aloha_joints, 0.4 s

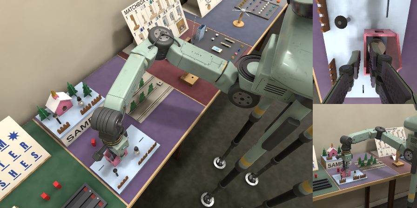R joints 3 105 -89 101 -75 88 20, 560 381 74, 0 0 -100, 98 -20 0, 14. Torso joints 614. Base. Camera 305 590 827, 25 -52 -82, -90 -44 0
[0.047, 1.826, -1.554, 1.756, -1.317, 1.540, 0.342, 0.12, 0.614, 0.000, 0.000, 0.000]

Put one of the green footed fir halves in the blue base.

[0.059, 1.896, -1.472, 1.715, -1.236, 1.616, 0.315, 0.12, 0.614, 0.000, 0.000, 0.000]
